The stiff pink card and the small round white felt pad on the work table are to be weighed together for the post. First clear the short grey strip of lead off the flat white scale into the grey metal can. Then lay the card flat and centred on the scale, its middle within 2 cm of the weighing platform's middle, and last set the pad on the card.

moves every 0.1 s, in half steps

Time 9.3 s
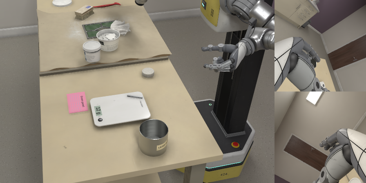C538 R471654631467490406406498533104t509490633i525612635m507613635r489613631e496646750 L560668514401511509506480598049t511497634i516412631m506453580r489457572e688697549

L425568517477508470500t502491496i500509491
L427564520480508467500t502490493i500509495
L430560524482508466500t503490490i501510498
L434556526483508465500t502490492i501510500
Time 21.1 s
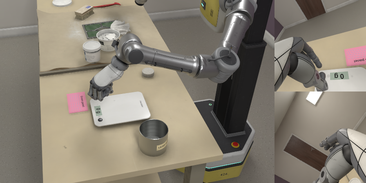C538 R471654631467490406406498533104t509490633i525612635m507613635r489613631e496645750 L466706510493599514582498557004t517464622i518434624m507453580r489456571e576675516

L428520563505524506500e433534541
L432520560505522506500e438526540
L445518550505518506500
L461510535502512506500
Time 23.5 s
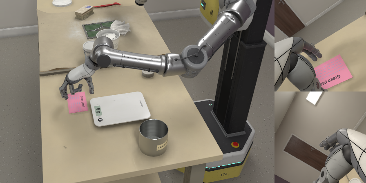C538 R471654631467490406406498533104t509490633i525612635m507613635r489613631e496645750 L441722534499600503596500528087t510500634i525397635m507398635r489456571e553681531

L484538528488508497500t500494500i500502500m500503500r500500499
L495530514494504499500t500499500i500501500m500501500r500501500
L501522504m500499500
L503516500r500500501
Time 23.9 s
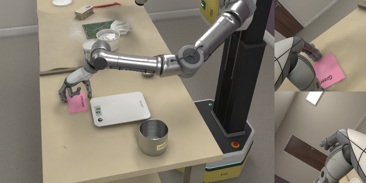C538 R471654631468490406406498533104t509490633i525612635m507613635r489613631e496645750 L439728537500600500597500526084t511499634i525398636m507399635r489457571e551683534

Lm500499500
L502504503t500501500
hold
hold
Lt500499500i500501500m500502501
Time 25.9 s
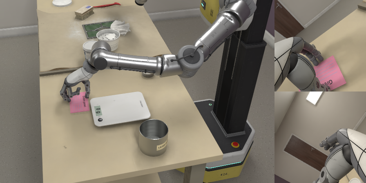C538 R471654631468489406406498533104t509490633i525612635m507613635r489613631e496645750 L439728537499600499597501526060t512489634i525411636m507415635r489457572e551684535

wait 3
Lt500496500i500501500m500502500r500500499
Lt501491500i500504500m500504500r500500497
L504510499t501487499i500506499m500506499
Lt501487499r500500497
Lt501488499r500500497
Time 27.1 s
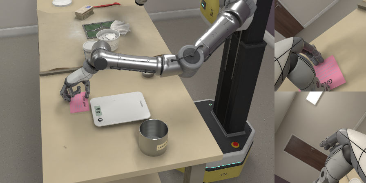C538 R471654631468489406406498533104t509490633i525612635m507613635r489613631e496645750 L439728537499600500597501526055t513486634i525416635m507414635r489456564e551684535

Lt500489499r500499497
Lt500489499r500499497
Lt500489499
Lt500489499r500499498
Lt500489499r500499499
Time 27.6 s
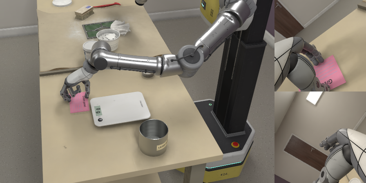C538 R471654631468489406406498533104t509490633i525612635m507613635r489613631e496645750 L439728537499600500597501526055t513486634i525417635m507414635r489454560e550684535

Lt500489499
Lt500489499r500499500
L503498500500500500500t500489499
L504488499t500489499
L509474498t500489499
L520448497500502500500t500489499
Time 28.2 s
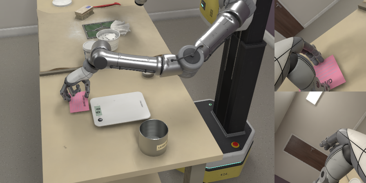C538 R471654631468490406406498533104t509490633i525612635m507613635r489613631e496645750 L440726537499600500597501526055t513486634i525416635m507413635r489453560e551683534

L536432495t500489499
L560442487t500490499
L584462481502502499500t500491499
L595482475t500491499e575504453
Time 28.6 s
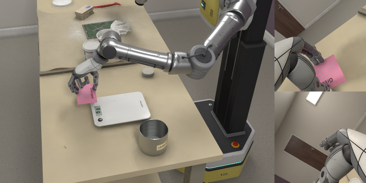C538 R471654631468489406406498533104t509490633i525612635m507613635r489613631e496645750 L452715534499600499597501524053t513484634i525417635m507413636r489453560e562678524

L597494476502502499500t500491499e578508458
L599498477t500491499
L599500477502502499500t500491499
L596506477t500491499
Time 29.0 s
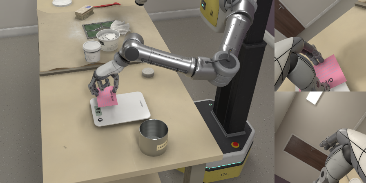C538 R471654631468490406406498533104t509490633i525612635m507613635r489613631e496645750 L472714528498600499597502523053t513484634i525417635m507413636r489453560e581678515

L590514479t500491499
L572516485500502497500t500491499
L550516489t500491499
L525508496t500491499
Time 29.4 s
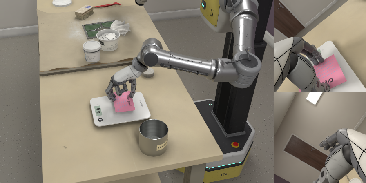C538 R471654631468490406406498533104t509490633i525612635m507613635r489613631e496645750 L487718525499600499598501522053t513484634i525417635m507413636r489453560e597676510

Lt500491499
Lt500491499
Lt500491499
L504500502t500491499
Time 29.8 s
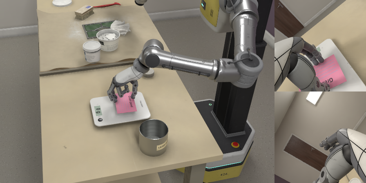C538 R471654631468490406406498533104t509490633i525612635m507613635r489613631e496645750 L488718524500600500598500522053t513484634i525417635m507413636r489453560e598676510

L504508502t500491499
L504518502t500491499e502520503
L504520502t500491499
L504518502t500491499
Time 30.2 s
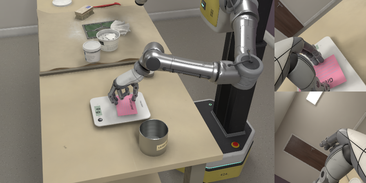C538 R471654631468490406406498533104t509490633i525612635m507613635r489613631e496646750 L489722524500600500598500522053t513484634i525417635m507413636r489453560e598678510

L504508502501500502500t500491499
Lt500491499
L502498503500500500500t500491499
Lt500491499
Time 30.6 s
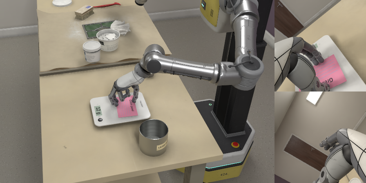C538 R471654631468490406406498533104t509490633i525612635m507613635r489613631e496645750 L489723524499600500598501522053t513484634i525417635m507413636r489453560e599679510

Lt500491499
Lt500496500i500497501m500504499r500501502
Lt499504500i500491501m500496499r500503507
Lt498510500i500487501m500491499r500502507
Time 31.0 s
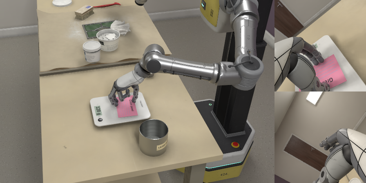C538 R471654631468490406406498533104t509490633i525612635m507613635r489613631e496645750 L489723524499600500598501522054t513484634i525416635m507412636r489455563e599679510

Lt498512500i500487500m500491499r500501506
Lt499508500i500489500m500494500r500501505
Li500497500m500498500r500501504
Li500501500
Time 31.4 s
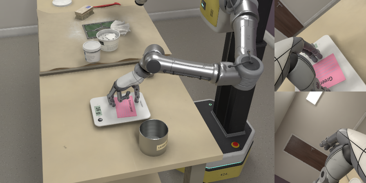C538 R471654631468490406406498533104t509490633i525612635m507613635r489613631e496646750 L489723524499600500598501522078t511495634i525401636m507402635r489457570e599679510

Li500502500m500501500
Lt500499500
hold
hold
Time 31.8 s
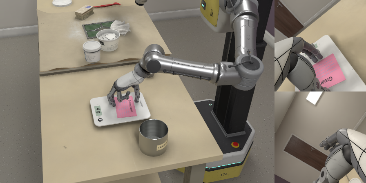C538 R471654631468490406406498533104t509490633i525612635m507613635r489613631e496645750 L489723524499600500598501522076t511495634i525403636m507403635r489457571e599679510

L501480502
L505460506500498500500
L517444522504494502500
L531440544508488504500
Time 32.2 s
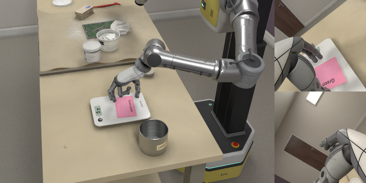C538 R471654631468490406406498533104t509490633i525612635m507613635r489613631e496645750 L490716526499600502597501524076t511495634i525403636m507403635r489457571e600675509

L548460566513482507500
L562482584516478508500
L567494590519478508500e536502498
L565498591520478507500
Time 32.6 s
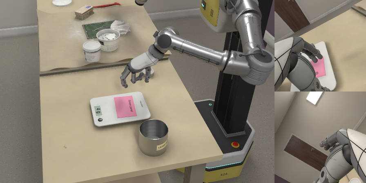C538 R471654631468489406406498533104t509490633i525612635m507613635r489613631e496645750 L502711543491599512592504539076t511495634i525403636m507403635r489457571e608671508

L563502593520476507500
L563502592520476507500
L565504591520478507500
L561506587518478507500e495538506
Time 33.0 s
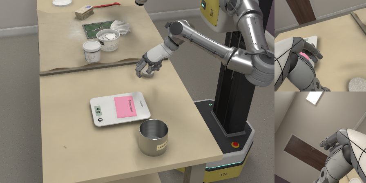C538 R471654631468489406406498533104t509490633i525612635m507613635r489613631e496646750 L515711562482595523584502555076t511495634i525403636m507403635r489457571e612673508

L550506572514482505500
L536504553510488503500
L520502530506494501500
hold
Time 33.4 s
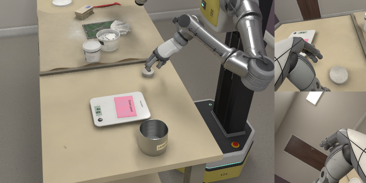C538 R471654631468490406406498533104t509490633i525612635m507613635r489613631e496645750 L523712573476593528577501563076t511495634i525403636m507403635r489457571e610679509

hold
hold
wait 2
L501498504
hold
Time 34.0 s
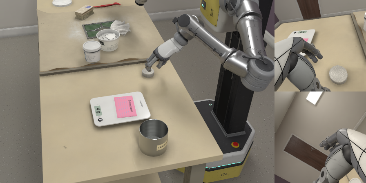C538 R471654631468490406406498533104t509490633i525612635m507613635r489613631e496645750 L523713574477593529577500563076t511495634i525403636m507403635r489457571e610680509

hold
hold
L488512514t500497500i500503500m500503500
L475528527501500502500t500497500i500501500m500502500
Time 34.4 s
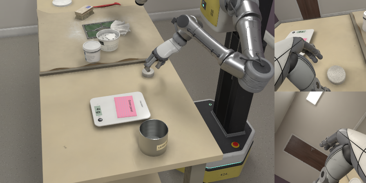C538 R471654631467490406406498533104t509490633i525612635m507613635r489613631e496645750 L521715576476593529578500563073t511493634i525405636m507405635r489457571e608681510

L466546534t500492500i500503500m500504500r500500498
L466554534t500499500m500501500r501500500
L475548527t500497500i500503500m500503500r500500499
L488534517t500503500i500501500m500499500r500500501
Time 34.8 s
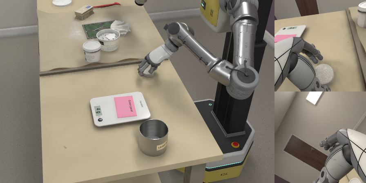C538 R471654631467490406406498533104t509490633i525612635m507613635r489613631e496645750 L514725582476593529578500563067t512490634i525407636m507407635r489457571e600693515

L499516508m500499500
Li500499500m500499500
hold
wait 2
L501498502
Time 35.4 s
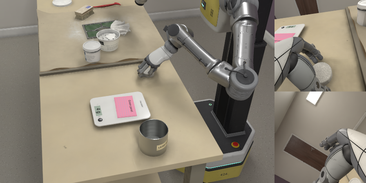C538 R471654631468490406406498533104t509490633i525612635m507613635r489613631e496645750 L514727582476593529578500563070t512492634i525406636m507406635r489457571e599695515

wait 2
L502498499
hold
L501498502
hold
Lt501497500i500503500m500504500
Lt501494500i500507500m500507500
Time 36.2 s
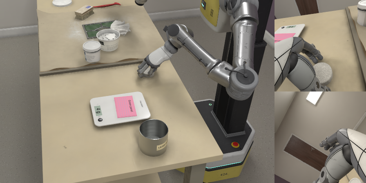C538 R471654631468490406406498533104t509490633i525612635m507613635r489613631e496645750 L514727582476593529578500563069t512492634i525407636m507407635r489457571e599695515

Lt502490500i500510500m500510500
Lt502489500i500511500m500511500
Lt502490500i500511500m500511500
Lt500502500i500505500m500500499
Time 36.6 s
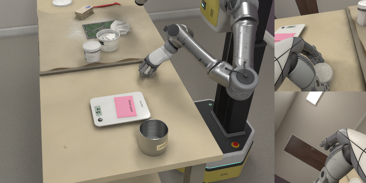C538 R471654631468490406406498533104t509490633i525612635m507613635r489613631e496645750 L514727582476593529578500563049t513483634i525419636m507417636r489457571e599695515

Lt500499500i500500499m500502499
Lt500493499i500501499m500503499r500500499
Lt501487498i500503499m500506499r500500497
Lt501488499i500505500
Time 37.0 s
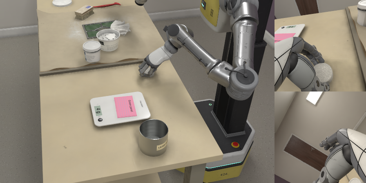C538 R471654631468490406406498533104t509490633i525612635m507613635r489613631e496645750 L514727582476593529578500563048t513482634i526420635m507418635r489457570e599695515

Lt501488498i499507499m500507498r500500497
Lt501489498m500508498r500500497
Lt501489498r500500497
Lt500489499r500500497
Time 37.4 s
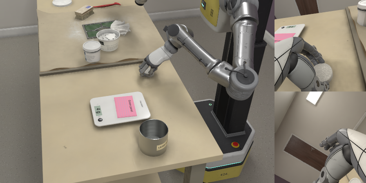C538 R471654631468490406406498533104t509490633i525612635m507613635r489613631e496645750 L514727582476593529578500563044t513481634i525422635m507419635r489457566e599695515

Lt500489499r500499497
L501490502t500490499r500499497
L500476497500498500500t500490499r500499497
L497456490500494500500t500490499r500499498
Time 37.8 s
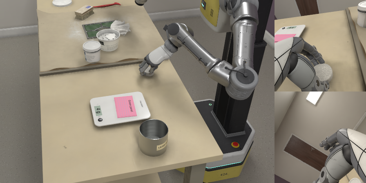C538 R471654631468490406406498533104t509490633i525612635m507613635r489613631e496645750 L514724581476593529577500564043t514480634i525423635m507420635r489456562e599694515

L494438479500492500500t500490499r500499498e482472493
L485436461500490500500t500490498r500499499
L476450435499488498500t500491498r500498499
L468470416499488498500t500489498i500506500m499507499
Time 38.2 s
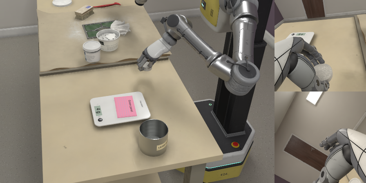C538 R471654631468489406406498533104t509490633i525612635m507613635r489613631e496646750 L510713572474593527572500569042t514479634i525423635m507421635r489454560e598686512

L465486408500488500500t500489499
L465496406501488502500t500489499e528486494
L465498406498488501500t500489498e522494496
L464498407498488501500t500489498
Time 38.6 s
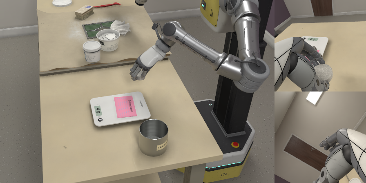C538 R471654631468490406406498533104t509490633i525612635m507613635r489613631e496645750 L502711552472593525566499575040t514479634i525424635m506422635r489453560e604681510

L464500407498488501500t499489498
L464500407498488501500t499489498i500505499
L465500406498488501500t499489498
L468514416498488501500t499489498
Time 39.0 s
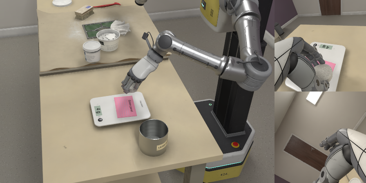C538 R471654631468490406406498533104t509490633i525612635m507613635r489613631e496645750 L494711531471593523559499580040t514479634i526424635m506422635r489453560e605679509

L476538435498492501500t499489498e490528507
L484548459498496501500t499489498
L493544480t499489498
L498528494t499490498
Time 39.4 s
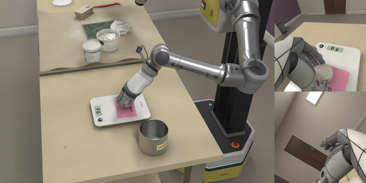C538 R471654631468490406406498533104t509490633i525612635m507613635r489613631e496645750 L489720520470593522556499583040t514479634i526424635m506422635r489453560e605684511

L503512500498498501500t499490498
L502500503t498490498
Lt498489498
Lt498489498
